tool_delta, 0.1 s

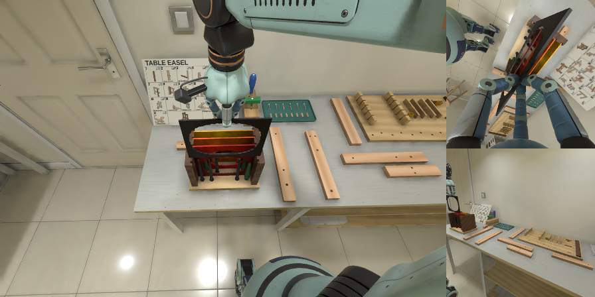R 7 342 307, 1 100 3, -3 -3 100, 0, tips 0 -11 146, 6 4 146, -5 4 147. Base. Camera 742, 0 84 55, 100 0 0

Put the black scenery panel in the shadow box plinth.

R500499514500500500512t500517490i480488485m521487483 B500500500
